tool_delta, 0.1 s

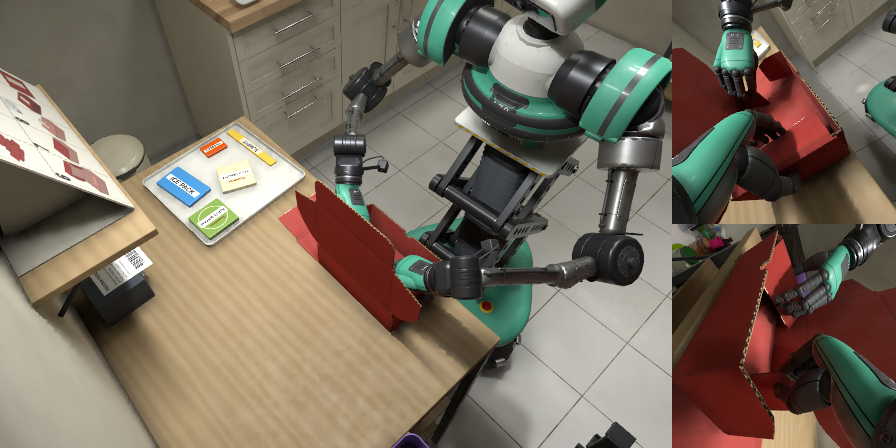R -9 913 625, -41 83 -38, 47 -17 -87, 0, tips 15 39 123, 20 52 125, 4 51 125, -12 52 120, -28 49 109. L 140 908 506, 0 100 -1, 66 -1 -75, 62, tips 15 -19 124, 21 -96 126, 4 -97 125, -12 -98 121, -28 -94 107. Base. Camera 1785, -2 80 60, 100 3 0

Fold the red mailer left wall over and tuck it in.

R505499508501502499500t504519492i499476487m500497499r500500500l500500500 L499501501500500500484t500496500i500503500m500502500r500502500l500501500 B500500500
